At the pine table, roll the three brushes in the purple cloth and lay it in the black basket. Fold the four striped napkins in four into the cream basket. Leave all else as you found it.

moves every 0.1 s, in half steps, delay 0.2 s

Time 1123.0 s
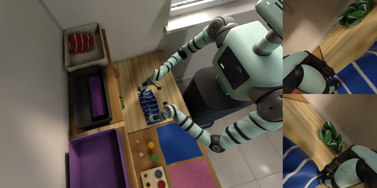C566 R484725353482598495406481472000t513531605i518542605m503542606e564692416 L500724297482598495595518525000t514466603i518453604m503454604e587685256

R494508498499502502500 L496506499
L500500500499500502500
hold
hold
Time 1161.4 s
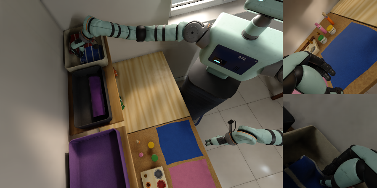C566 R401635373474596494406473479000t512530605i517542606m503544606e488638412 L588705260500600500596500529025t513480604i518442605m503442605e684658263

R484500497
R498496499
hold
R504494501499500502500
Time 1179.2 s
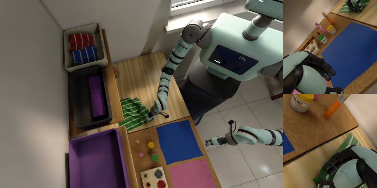C566 R500733301509600505413510452023t512521604i518557605m504557605e534695382 L588705260500600500596500529025t513480604i518442605m503442605e684658263

hold
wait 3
R501486503499502502500i500499501
R503476505497502503500
R503472505497502503500i500499500
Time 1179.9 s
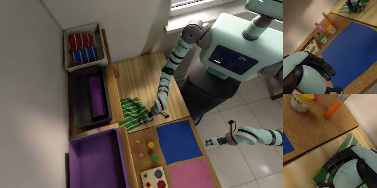C566 R500733301508600505413510452028t513519605i518560605m503559605e534695382 L588705260500600500596500529025t513480604i518442605m503442605e684658263

R502472507499502504500
R498472525498504506500
R494472542498504506500
R492472550499504504500
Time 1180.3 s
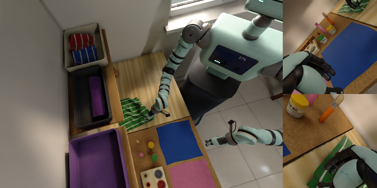C566 R501727302506600503412506454027t513519605i518558605m503559605e536696382 L588705260500600500596500529025t513480604i518442605m503442605e684658263

R491474552499504504500
R482484559499504504500e497504546
R472494571499506502500e491500558
R468498576
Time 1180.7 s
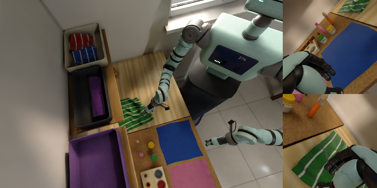C566 R498722313502600501410502456027t513519605i518559605m503559605e538698390 L588705260500600500596500529025t513480604i518442605m503442605e684658263

R466500575500504500500
R466500575499506502500
R467500573499506502500
R469498574501504503500
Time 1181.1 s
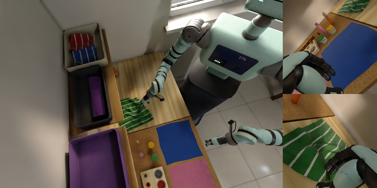C566 R491722329501600500409502459027t513519605i518559605m503559605e536698404 L588705260500600500596500529025t513480604i518442605m503442605e684658263

R471498574501504503500e493484563
R469500574499504502500
R471498568499504502500
R483498543
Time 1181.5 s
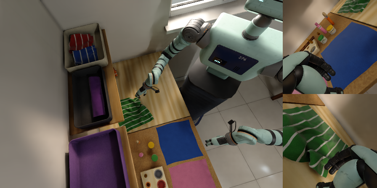C566 R484722345500600500407500463027t513519605i518559605m503559605e536695418 L588705260500600500596500529025t513480604i518442605m503442605e684658263

R496498513500502500500
hold
hold
hold
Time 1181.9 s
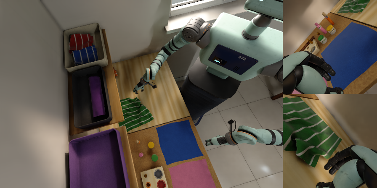C566 R480722353499600500407499464027t513519605i518559605m503559605e536693426 L588705260500600500596500529025t513480604i518442605m503442605e684658263

hold
R492508487500486500500t500502500
R481518470500472500500t501508498i500496499m500498499
R476520464500468500500t500502500i500498500m500498500
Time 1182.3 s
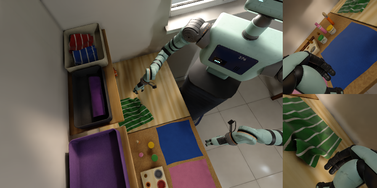C566 R480722352499600500407499463027t513519605i518559605m503559605e536693425 L588705260500600500596500529025t513480604i518442605m503442605e684658263

R477520467500470500500t500505499i500497500m500498500
R482516477497478501500t501511497i500493498m500496499
R491512489497486501500t500501500i500499500m500499500
R496510494498490499500t500506499i500496499m500497499
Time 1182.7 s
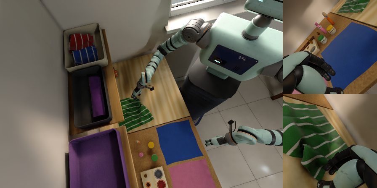C566 R475728345500600501418500443020t513524604i518556605m503557605e527689424 L588705260500600500596500529025t513480604i518442605m503442605e684658263

R497512495498492499500t499493502i500504501m500501501
R497512497i500503501
R498512499500498500500m500501501
R500512500
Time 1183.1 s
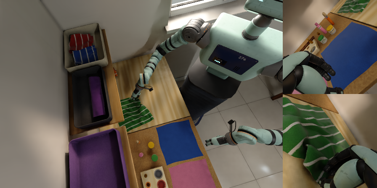C566 R474731343499600500422499438015t513527603i518554604m503556605e525688424 L588705260500600500596500529025t513480604i518442605m503442605e684658263

R500510500
R502506501
hold
hold
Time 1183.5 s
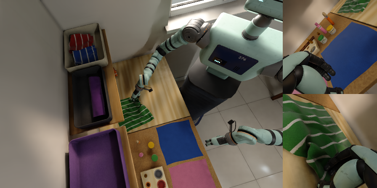C566 R473733343500600499422499437020t512523604i518555605m503556605e525688423 L588705260500600500596500529025t513480604i518442605m503442605e684658263

hold
Rt500505500i500496500m500495500
hold
Ri500496500m500495500
R501502503t500505500i500495500m500495500
Rt500505500i500495500m500495500
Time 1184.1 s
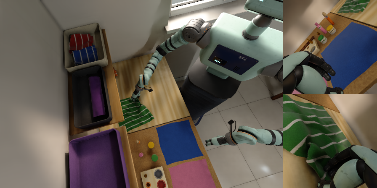C566 R473733343499600499422499437015t512525605i518554605m503553605e525689423 L588705260500600500596500529025t513480604i518442605m503442605e684658263

Rt500505500i500495500m500495500
Rt500505500i500495500m500495500
Rt500505500i500495500m500495500
Rt500506500i500495500m500495500
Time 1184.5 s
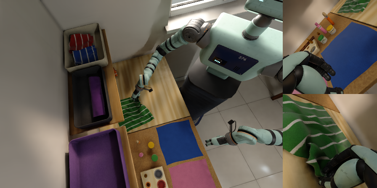C566 R473733343499600499422499437005t513530605i518549605m503547605e525688423 L588705260500600500596500529025t513480604i518442605m503442605e684658263

Rt500507499i500494499m500494499
Rt500506499i500493498m500496499
Rt500503499m500499499
Rt501509497i500496498m501497498
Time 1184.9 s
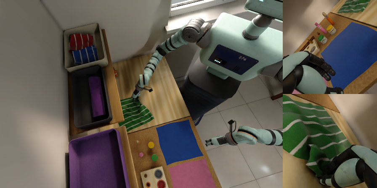C566 R473733343499600499422499437000t512532606i518545606m503544606e525688423 L588705260500600500596500529025t513480604i518442605m503442605e684658263

Rt501513496i499494498m501495498
Rt501515495i499493497
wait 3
R504496506500502500500
R508490509500504500500
R509484510500504500500m500494497
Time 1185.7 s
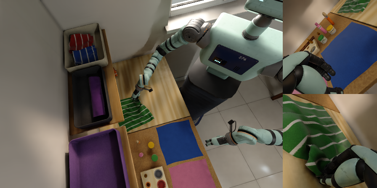C566 R473733343499600499422499437000t512532605i518543605m503544606e525688423 L588705260500600500596500529025t513480604i518442605m503442605e684658263

R511480510500506500500
R518480517500510500500
R523482525500516500500
R526484528500518500500
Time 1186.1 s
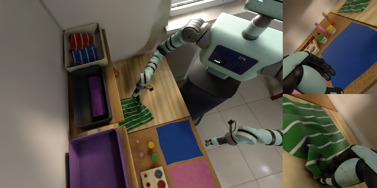C566 R475731345499600499420499440000t513533605i518543605m503544606e527689425 L588705260500600500596500529025t513480604i518442605m503442605e684658263

R529484527500518500500
R528490522500518500500
R529496520502516501500e528510505
R529498520502516501500
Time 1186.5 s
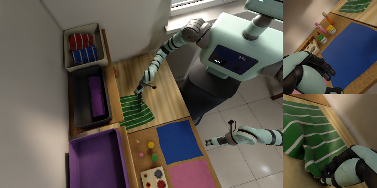C566 R481727350499600499413499451000t513534605i518543606m503543606e534691428 L588705260500600500596500529025t513480604i518442605m503442605e684658263

R525498519500514500500
R515498511500508500500
hold
R502498501
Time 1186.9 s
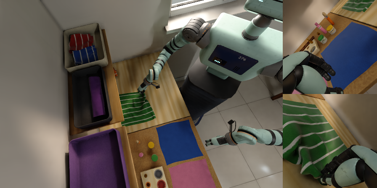C566 R487727354499600500408499462000t513534605i518544606m503543606e541693429 L588705260500600500596500529025t513480604i518442605m503442605e684658263

hold
hold
hold
hold
R500498500 B500500499
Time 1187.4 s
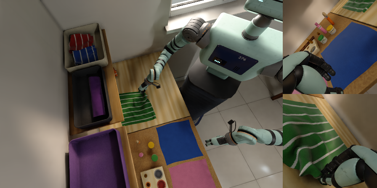C566 R487727354499600500407499463000t513534605i518544606m503543606e541694429 L588705260500600500596500529025t513480604i518442605m503442605e684658263

R501498498 B500501498
R501498496500498500500 B500501496
R503498492 B501501495
R501498492500498500500 B501502494
R499498491500496500500 B501502492
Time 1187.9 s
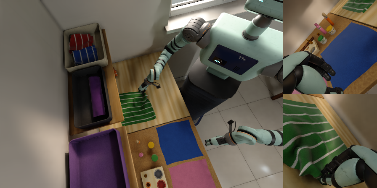C566 R487727354499600500407499463000t513534605i518544606m503543606e542694429 L587705260500600500596500528025t513480604i518442605m503442605e683658262

R501496490500496500500 B501502491
R502496488500496500500 B501502490
R501496485498496499500 B501503489
R499498485498494499500 B501503487
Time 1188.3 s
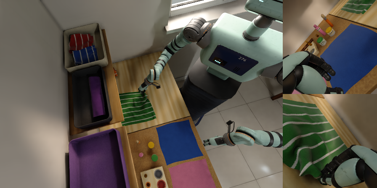C566 R487727354499600500407499463000t513534605i518544606m503543606e542694428 L585705260500600500597500526025t513480604i518442605m503442605e681658260

R500498481500494500500 B501503486
R500496481500494500500 B501504486
R501496479500494500500 B501504485
R501498477500494500500 B501504483
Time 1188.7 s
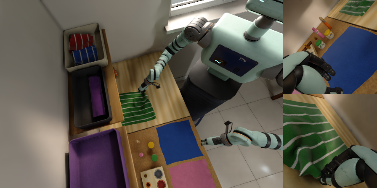C566 R487727354499600500407499463000t513534605i518544606m503543606e543694428 L581705260500600500598500522025t513480604i518442605m503442605e677658256

R501498477500494500500 B502504482
R501498477500492500500 B502504482
R500496475498492499500 B502505481
R500496475498492499500 B502505480
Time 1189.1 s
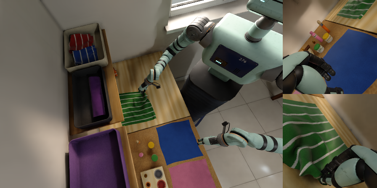C566 R487727354499600500407500463000t513534605i518544606m503543606e545695426 L577705261500600500599500517025t513480604i518442605m503442605e673658252

R501496473499492502500 B502505479
R499496472499492502500 B502505479
R501498473500490500500 B502505478
R501498471500490500500 B502506477
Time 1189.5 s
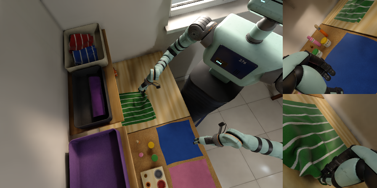C566 R487727354499600500407499463000t513534605i518544606m503543606e547695425 L571705261500600500599500511025t513480604i518442605m503442605e666658247

R500498470500492500500 B502506477
R500496468500492500500 B502506477
R500496468498490499500 B502506476
R500496468498490499500e479494487 B502506476
